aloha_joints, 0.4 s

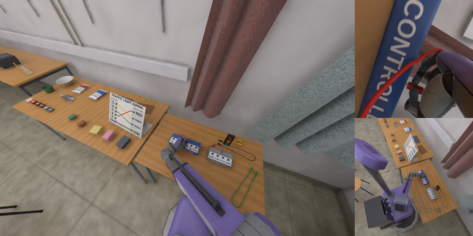R joints -57 58 102 -84 -72 44, 511 312 61, 48 -81 -35, 87 50 4, 0, tips 16 37 104, 21 57 103, 7 33 70, -8 29 64, -17 31 57. Torso joints 709. Base. Head 23 49. Camera 26 203 926, 61 26 -75, 39 -92 0
[-0.989, 1.012, 0.102, -1.460, -1.253, 0.764, 0.00, 0.016, 0.037, 0.104, 0.021, 0.057, 0.103, 0.007, 0.033, 0.070, -0.008, 0.029, 0.064, -0.017, 0.031, 0.057, 0.709, 0.000, 0.000, 0.000, 0.401, 0.849]

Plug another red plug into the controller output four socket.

[-0.988, 1.004, 0.104, -1.463, -1.253, 0.769, 0.00, 0.018, 0.047, 0.097, 0.021, 0.045, 0.096, 0.007, 0.033, 0.070, -0.008, 0.029, 0.062, -0.017, 0.031, 0.058, 0.709, 0.000, 0.000, 0.000, 0.399, 0.849]
